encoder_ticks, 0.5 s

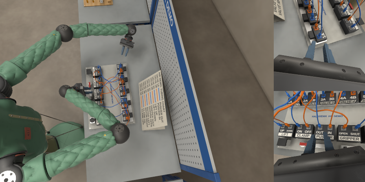R joints 81 3 -112 122 33 -101 124, 525 194 991, 70 1 -72, 1 -100 0, 24. L joints 75 39 -87 50 122 -103 -123, 895 399 991, -50 -50 -71, -71 70 0, 24. Torso joints 821. Base. Camera 620 -321 2295, 18 27 -95, 92 -39 6
2975,2079,775,3438,2425,893,3460,24,2905,2492,1058,2615,3433,876,644,24,821,0,0,2048

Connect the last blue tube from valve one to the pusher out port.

2984,2129,1003,3443,2794,915,3342,24,3037,2569,1011,2829,3243,994,772,24,822,0,0,2048
